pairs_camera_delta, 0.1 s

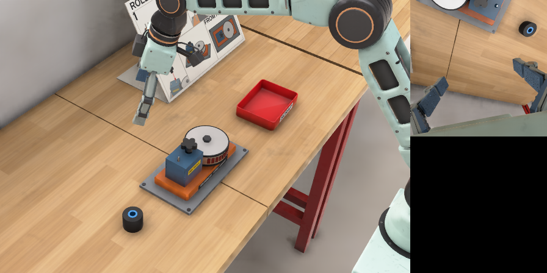R -148 -80 1288, -34 68 65, 4 70 -71, 138. Base. Camera 1890, 7 -74 -67

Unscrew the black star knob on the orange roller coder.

position x=+15 y=+11 z=+1 rotation rx=+0.5 ry=+2.2 rz=-7.6
